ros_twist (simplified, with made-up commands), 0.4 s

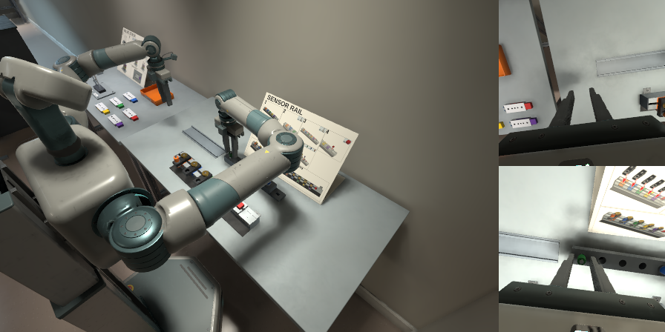R 569 67 57, 0 0 -100, 0 -100 0, 40. L 526 481 158, 0 0 -100, 0 -100 0, 38. Base. Camera 52 -587 814, 49 51 -71, 71 -70 -1

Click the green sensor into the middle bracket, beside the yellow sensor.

right_twist: {linear: {x: -0.002, y: 0.001, z: -0.010}, angular: {x: 0.00, y: 0.00, z: 0.00}}
right_gripper: {position: 0.040}
left_twist: {linear: {x: 0.000, y: 0.000, z: 0.000}, angular: {x: 0.00, y: 0.00, z: 0.00}}
left_gripper: {position: 0.038}
cmd_vel: {linear: {x: 0.000, y: 0.000}, angular: {z: 0.000}}
